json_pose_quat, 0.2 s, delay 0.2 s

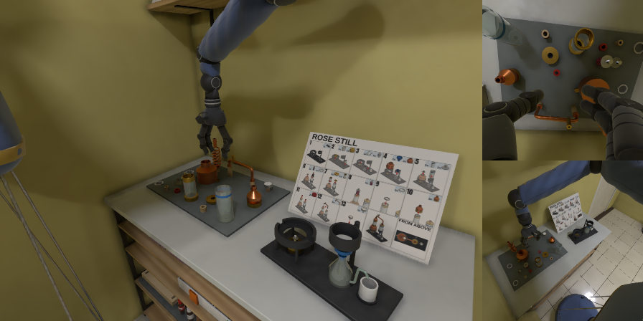R 738 -40 190, -1 2 -100, 1 100 2, 67, tips 0 -46 176, 15 44 178, -15 44 178. Base. Camera 102 -747 535, 68 62 -38, 65 -75 -5
{"arm": {"position": [0.738, -0.040, 0.190], "rotation": [0.005, -0.005, -1.000, -0.011], "gripper": 0.067, "thumb": [0.000, -0.046, 0.176], "index": [0.015, 0.044, 0.178], "middle": [-0.015, 0.044, 0.178]}, "base": [0.000, 0.000, 0.000]}

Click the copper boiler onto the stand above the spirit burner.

{"arm": {"position": [0.760, 0.035, 0.173], "rotation": [0.001, 0.007, -1.000, -0.015], "gripper": 0.068, "index": [0.015, 0.045, 0.178], "middle": [-0.015, 0.045, 0.178]}}
